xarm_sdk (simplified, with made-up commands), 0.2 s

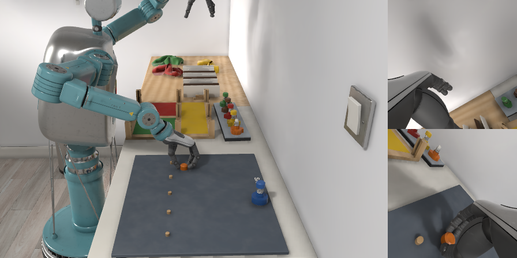R 346 -525 25, 3 0 -100, 100 -1 3, 20, tips 15 30 123, 21 64 125, 4 65 124. L 562 81 413, 0 0 -100, -100 0 0, 96, tips 15 12 123, 21 -106 124, 4 -106 125. Base. Camera 103 -1614 652, 23 88 -41, 97 -25 0
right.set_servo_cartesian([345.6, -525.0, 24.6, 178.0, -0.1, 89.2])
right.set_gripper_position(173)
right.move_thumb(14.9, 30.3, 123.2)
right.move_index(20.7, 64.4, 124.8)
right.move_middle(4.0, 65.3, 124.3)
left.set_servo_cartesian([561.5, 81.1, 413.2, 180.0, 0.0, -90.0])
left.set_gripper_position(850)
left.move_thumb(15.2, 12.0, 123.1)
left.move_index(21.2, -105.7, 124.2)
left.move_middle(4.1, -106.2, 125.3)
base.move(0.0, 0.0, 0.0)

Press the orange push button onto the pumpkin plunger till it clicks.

right.set_servo_cartesian([345.7, -525.1, 24.5, 177.9, -0.1, 89.2])
right.set_gripper_position(40)
right.move_thumb(16.0, 35.2, 122.2)
right.move_index(20.4, 58.9, 123.5)
right.move_middle(3.9, 64.6, 124.0)
left.set_servo_cartesian([561.5, 81.0, 413.3, 180.0, 0.0, -90.0])
base.move(0.0, -0.1, 0.0)
